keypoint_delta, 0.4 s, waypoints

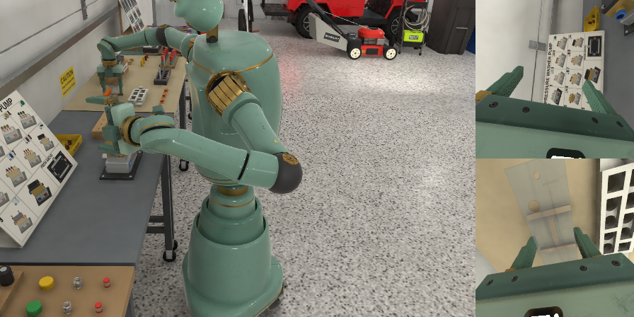R -571 678 1839, 0 100 0, 100 0 3, 67. L -323 418 896, -80 17 57, 14 99 -10, 110. Base. Camera 1567, 2 49 87, 100 -4 0

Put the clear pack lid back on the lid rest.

R498510501506499501494499500 L500500500 B500500500
